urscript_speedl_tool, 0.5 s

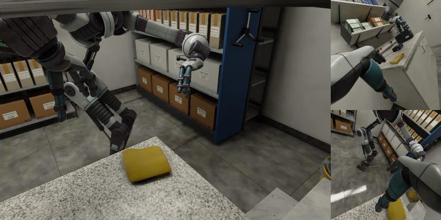R -265 269 546, 0 100 2, 17 -2 98, 119, tips 21 -14 152, 30 130 154, 6 130 154. L 70 374 828, -16 83 -53, 24 56 79, 119, tips 22 14 152, 30 -125 155, 6 -130 155. Camera 1339, -2 48 87, 100 3 0

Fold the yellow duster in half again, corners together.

halt
